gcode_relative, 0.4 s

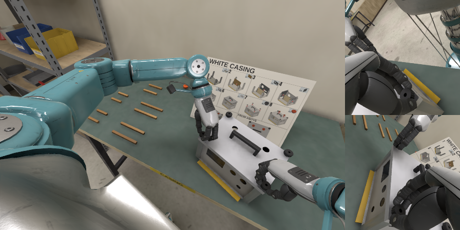R 377 -54 1011, 4 6 -100, 55 83 7, 15, tips 14 32 123, 23 61 125, 6 64 125. L 421 169 1011, 0 0 -100, 40 92 0, 17, tips 16 -31 124, 24 -62 125, 6 -64 124. Base. Head 39 47. Camera 106 50 1442, 54 43 -73, 63 -78 0

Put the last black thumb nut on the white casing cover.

T1 G91 G1 X1.8 Y1.8 Z0.8 A0.3 B-0.5 C-38.8 S16.8
T1 M100 (thumb) -2.4 -19.1 6.1
T1 M100 (index) 1.1 7.4 2.1
T1 M100 (middle) 0.4 13.6 5.3
T2 G91 G1 X-0.7 Y0.7 Z-0.1 A0.2 B0.2 C-38.3 S18.3
T2 M100 (thumb) 1.5 16.6 5.0
T2 M100 (index) 1.2 -8.0 2.1
T2 M100 (middle) 0.3 -6.6 1.9
